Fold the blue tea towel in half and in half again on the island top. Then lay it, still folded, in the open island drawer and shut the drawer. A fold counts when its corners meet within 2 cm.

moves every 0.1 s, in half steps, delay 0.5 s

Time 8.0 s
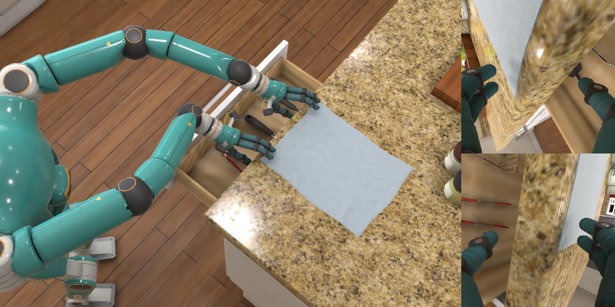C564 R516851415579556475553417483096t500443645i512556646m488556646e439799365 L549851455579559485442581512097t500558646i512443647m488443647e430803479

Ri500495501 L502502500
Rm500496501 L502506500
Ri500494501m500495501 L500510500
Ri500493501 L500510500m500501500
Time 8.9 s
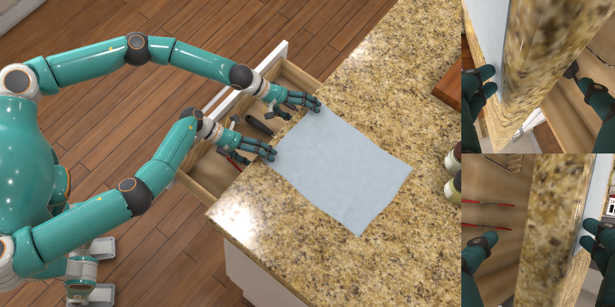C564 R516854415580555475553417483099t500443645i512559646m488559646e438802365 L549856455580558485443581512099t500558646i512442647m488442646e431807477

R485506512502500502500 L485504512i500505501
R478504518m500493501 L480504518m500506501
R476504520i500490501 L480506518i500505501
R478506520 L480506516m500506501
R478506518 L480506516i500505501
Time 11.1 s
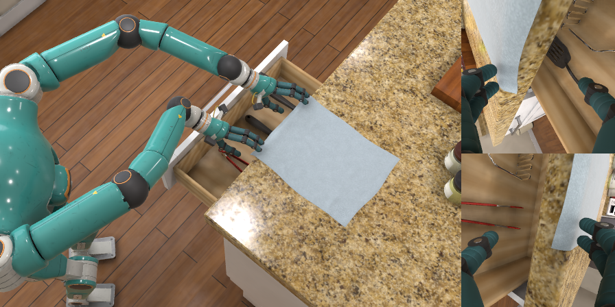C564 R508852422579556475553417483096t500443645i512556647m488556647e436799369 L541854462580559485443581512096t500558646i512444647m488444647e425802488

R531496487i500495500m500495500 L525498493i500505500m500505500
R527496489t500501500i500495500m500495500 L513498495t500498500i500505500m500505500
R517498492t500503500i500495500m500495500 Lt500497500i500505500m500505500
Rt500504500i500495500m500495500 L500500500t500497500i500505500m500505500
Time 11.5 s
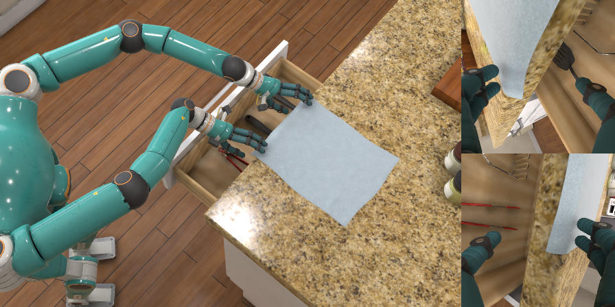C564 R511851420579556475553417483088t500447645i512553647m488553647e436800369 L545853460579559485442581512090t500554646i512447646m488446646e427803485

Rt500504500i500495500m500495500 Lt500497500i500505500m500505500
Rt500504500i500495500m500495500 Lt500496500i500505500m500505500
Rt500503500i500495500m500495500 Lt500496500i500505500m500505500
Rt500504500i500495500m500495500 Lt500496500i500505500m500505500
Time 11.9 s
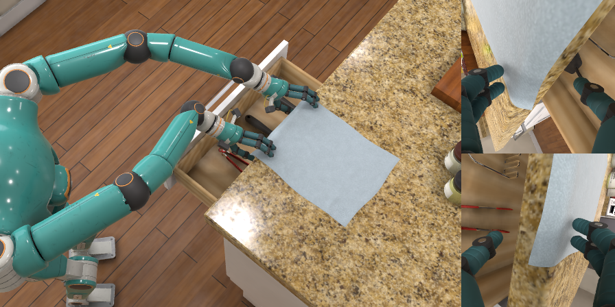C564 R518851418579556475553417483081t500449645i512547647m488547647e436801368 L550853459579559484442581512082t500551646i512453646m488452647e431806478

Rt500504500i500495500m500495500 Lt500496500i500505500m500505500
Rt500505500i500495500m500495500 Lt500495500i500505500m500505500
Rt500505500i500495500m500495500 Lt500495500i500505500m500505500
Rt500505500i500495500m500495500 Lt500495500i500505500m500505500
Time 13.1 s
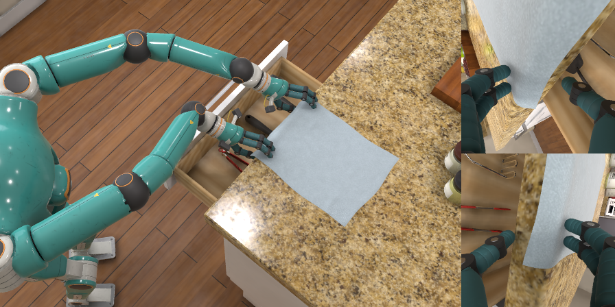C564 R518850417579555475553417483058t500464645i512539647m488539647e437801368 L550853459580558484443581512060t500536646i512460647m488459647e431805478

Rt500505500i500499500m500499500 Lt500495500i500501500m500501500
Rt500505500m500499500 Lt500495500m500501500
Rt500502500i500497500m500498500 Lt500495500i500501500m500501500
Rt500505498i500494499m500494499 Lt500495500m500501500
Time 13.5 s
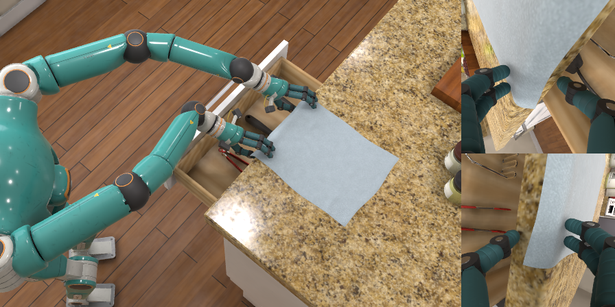C564 R518850417579555475553417483053t500470645i512539647m488539647e437801368 L550853459580558484443581512055t500531646i512459647m488458647e431805478

Lt500495500i500501500m500501500
Lt500494500i500501500m500501500
Rm500495500 Lt500495498i500504500m500504500
Lt500494498i500506500m500506500
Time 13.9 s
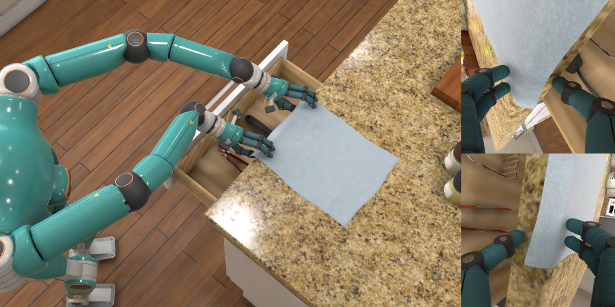C564 R518850418579556475553417483049t500474646i512540647m488540647e437801368 L550853459580558484443581512048t500524646i512459647m488458647e431805478

Rt500503500
Ri500495500 Lt500495498i500506500
Rm500495500
hold
Rt500503499
Ri500494499
hold
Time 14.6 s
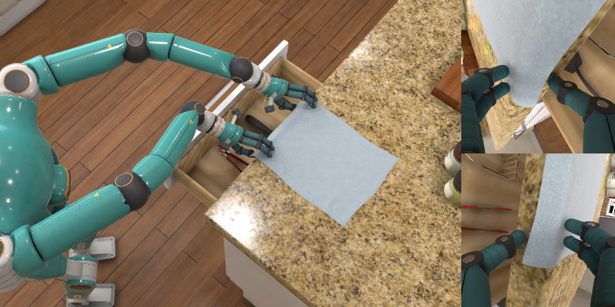C564 R517850418579556475553417483045t500477645i512539646m488539647e437801368 L549853459580559485443581512044t500520645i512459647m488458647e430805478

hold
Ri500495500
hold
L502502498500498500500t500497499
R504500498t500497500 L504500498498496500500t500503500m500506500
R504498500t500490501i500496500m500496500 L504496498498494500500t500512501i500506500
R502496500t500488501i500497500m500497500 L504494498498494500500t500516501m500506500
R500494500t500490501 L504494500498494500500
R500492500500498500500m500498500 L502492502498494500500i500503500m500504500
R500490500m500499500 L500492502498494498500m500504500
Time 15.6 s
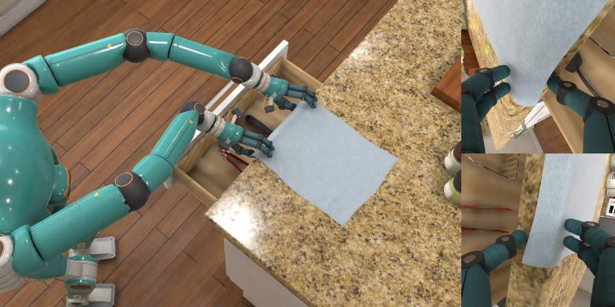C564 R517850418579556475553417483044t500477645i512538646m488539647e437801368 L549853459580558485443581511043t500520645i512460647m488459647e430805478

R500490500 L502490500498494498500i500501500m500502500
R500494500 L502492500500494500500m500500499
L500496500500496500500i500499500m500499500
Lm500499500
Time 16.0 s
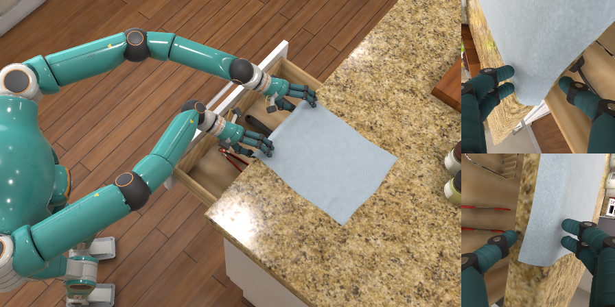C564 R518849418579556475553417483053t500465646i512535647m488536647e437800368 L550851459581558488442581508053t500535646i512464647m488464647e431804478

R500500502498500500500
hold
hold
Rt500505500i500495500m500495500 L500500498t500495500i500505500m500505500
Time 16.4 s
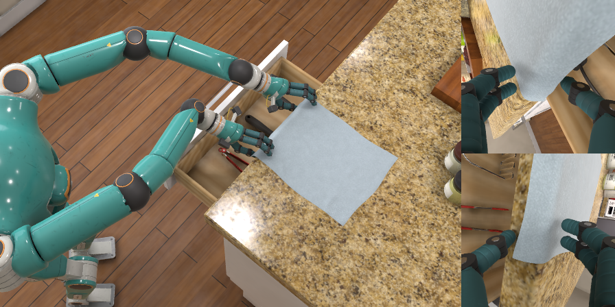C564 R518847418579556476553417483054t500464646i512535647m488535647e437799367 L550849459582557491443582505053t500536646i512466647m488466647e431802478

R502498498 L498498496
R500496500t500505500i500495500m500495500 L498496498t500494500i500505500m500505500
R498494502t500506500i500495500m500495500 L498496500t500494500i500505500m500505500
R498496502t500506500i500495500m500495500 L498496502t500494500i500505500m500505500
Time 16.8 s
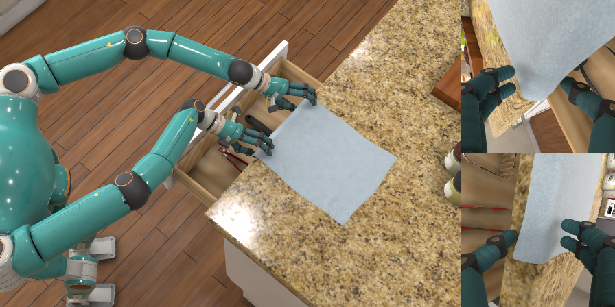C564 R518847418579556475553417484054t500464646i512535647m488535647e437799368 L550849459582557492443582504053t500536646i512465647m488465647e431802478

R498496502t500506500i500495500m500495500 L498496502t500494500i500505500m500505500
R498494502t500506500i500495500m500495500 L498494502t500494500i500505500m500505500
R498494502t500506500i500495500m500495500 L496494502t500494500i500505500m500505500
R498494502t500506500i500495500m500495500 L496496502t500494500i500505500m500505500
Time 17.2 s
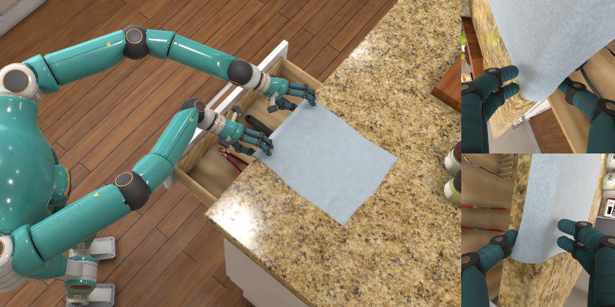C564 R518847418579555475553417484044t500469646i512530647m488530647e437799368 L550849459582557492443582504043t500531646i512470647m488470647e431801478

R496496504t500506500i500495500m500495500 L498496502t500494500i500505500m500505500
R496496502t500506500i500495500m500495500 L498494502t500494500i500505500m500505500
R498494502t500506500i500495500m500495500 L498494502t500494500i500505500m500505500
R498494502t500506500i500495500m500495500 L498496502t500494500i500505500m500505500
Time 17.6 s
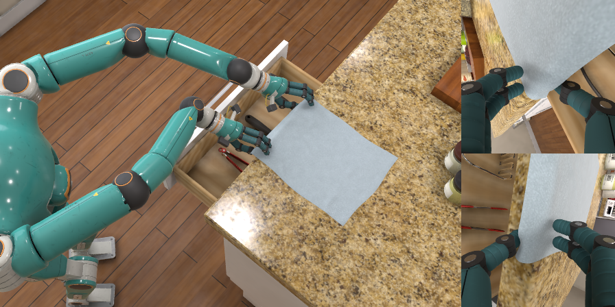C564 R517845418579555475553417484031t500476646i512525647m488525647e437798368 L550848459582557492443582504030t500523646i512475647m488476647e430801479

R498496504t500503500i500495500m500495500 L498496502t500494500i500505500m500505500
R498498502t500499500i500495500m500495500 L498496502t500494500i500505500m500506500
R498498502i500495500m500494500 Lt500493500i500505500m500506500
R498498502i500495500m500494500 L498496500t500493499i500506500m500506500
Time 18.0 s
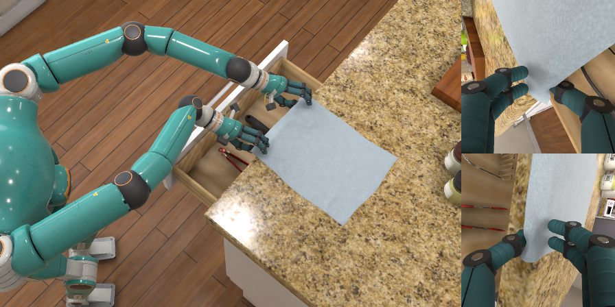C564 R516844419579555475553417484018t500484646i512519647m488519647e437797368 L549847460582557492443582504018t500516646i512481647m488482647e430800480

R498498502i500495500m500494500 L498496502t500492499i500506500m500506500
R498498502i500495500m500494500 L500496502t500493499i500506500m500506500
R498498502i500495500m500494500 L500498502i500506499m500506499
Ri500495500m500494500 Lt500496498i500507499m500507499
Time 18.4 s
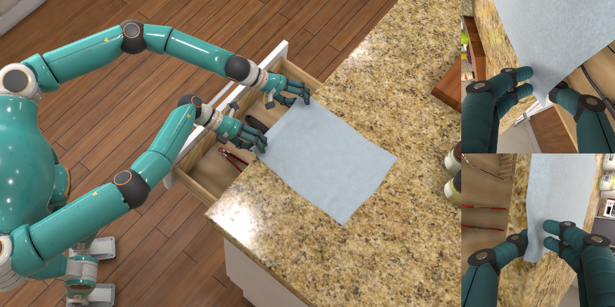C564 R516843419579556475553417484009t500487646i512513647m488513647e437797368 L548846460582557492443582504006t500510646i512487647m488488647e429799481

Ri500495500m500495500 L500500500i500508499m500507499
R500500500t500501499m500498499 Lt500495498i500505499m500505499
R500500500t500510496i500494497m500492496 Lt500486494i500508496m500509496
Rt500518492i500489493m500486492 Lt500477489i500514492m500515492
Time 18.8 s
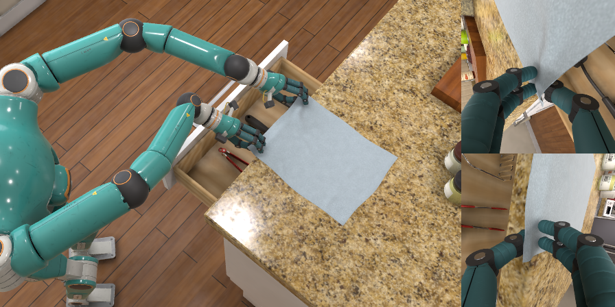C564 R515843420579555475553417484004t500485646i512508647m488506647e437796368 L548845461582557492443582504000t500506647i512491648m488492648e429799482

Rt500523489i500485491m500482490 Lt500472484i500519489m500520489
Lt500476486i500517491m500517491
Lt500483491i500511495m500512494
Lt500485493i500509496m500510495
hold
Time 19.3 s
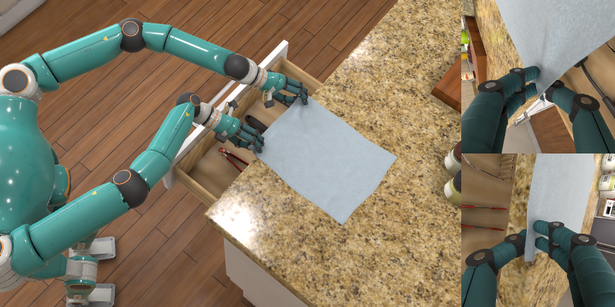C564 R515843420580555475553417484000t500487645i512502647m488502647e437796368 L548845461582557492443582504000t500507647i512494648m488495648e429798482

hold
hold
hold
hold
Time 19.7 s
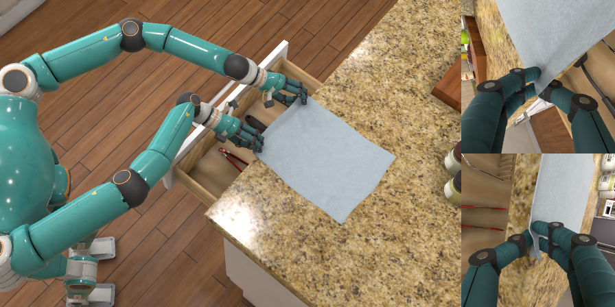C564 R515842420580555475553417484000t500490645i512501645m488502646e437796368 L548845461582557492443582504000t500505647i512495647m488495648e429798482

R496488502 L498488502
R493474505 L496474504
R496460504e498470500 L498460504t500485492m500512495
R500450500502500502500 L502452500500500502500t500486493m500511495
R511438491504498504500 L511438491
R518436486504496504500 L518434486498502504500
R513456489 L513458489
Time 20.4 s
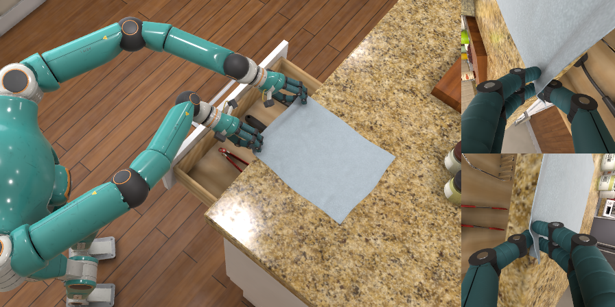C564 R515841420579556475553417484000t500490645i512501645m488502646e437796368 L547843461582557492443582504000t500505647i512495647m488494648e428798483

L504486496
hold
hold
hold
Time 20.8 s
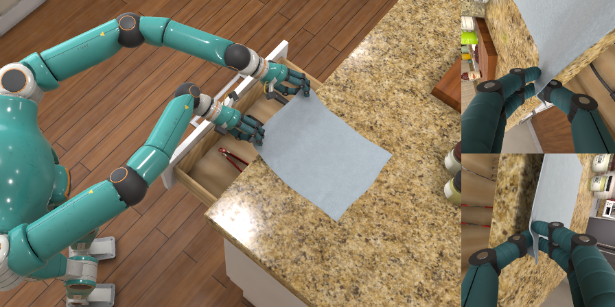C564 R516829419579557477555418483000t500490645i512501645m488502646e437789367 L549832460581558491442582504000t500505647i512495647m488494648e428793482

hold
hold
R500500500
hold
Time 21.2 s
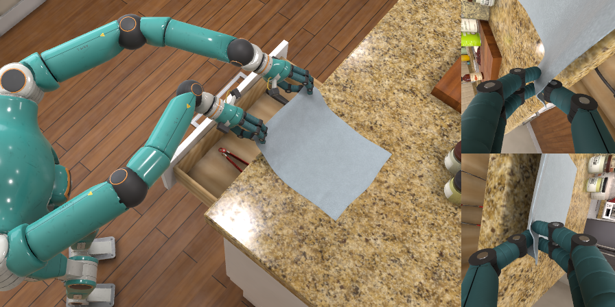C564 R517826419578558478555418483000t500490645i512501645m488502646e438786365 L550828459580559490441581504000t500505647i512495647m488494648e430791479

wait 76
R501468492 L503468494
R502436484 L503436486502500502500
R502424476 L502424478t500485493m500512495
R501430474502500502500e502454476 L501430474t500486493
R503432472e501452472 L503432472t500485493
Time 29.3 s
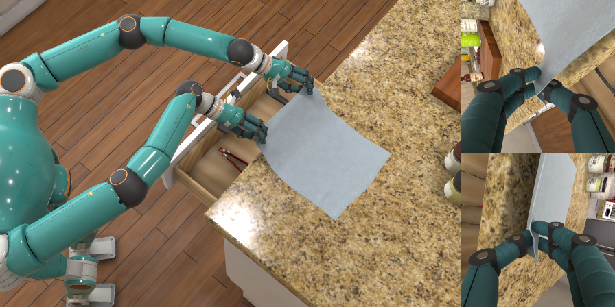C564 R517826419579558478555418483000t500490645i512501645m488502646e438786365 L550828459580559490441581504000t500505647i512495647m488494648e430791480

R503432470500498502500 L503432470498500500500t500486493
R503436466 L503438468
R504436464502500502500 L503436466
R504440460502500502500 L502440460498500496500
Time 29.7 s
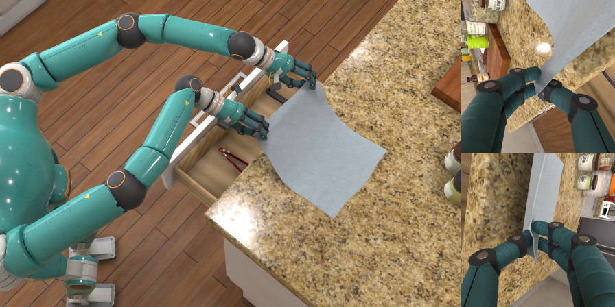C564 R517813415579558478555419483000t500490645i512501645m488502646e438780361 L550815455580559490441580504000t500505647i512495647m488494648e430786477

R503440456502498502500 L503440456497500492500
R503440452502498502500 L501444452497502490500
R503442448502498504500e495464453 L501444448497502488500
R504448444502498504500 L502450444495502487500
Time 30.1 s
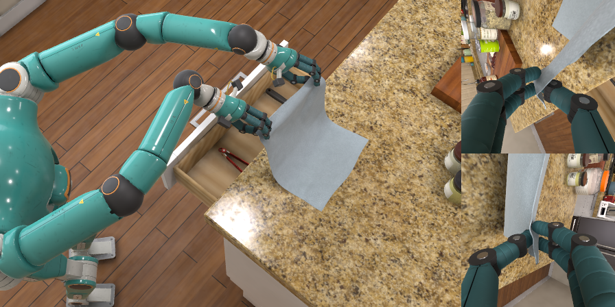C564 R518798408578559479557419483000t500490645i512501645m488502646e439770355 L551801449580559489441580504000t500505647i512495647m488494648e432780470

R502450442502498504500 L500454444495500487500
R502454440504498504500 L500456442497500490500
R500460440504498504500 L500462440497502492500
R499462436503496506500 L498464438495502493500
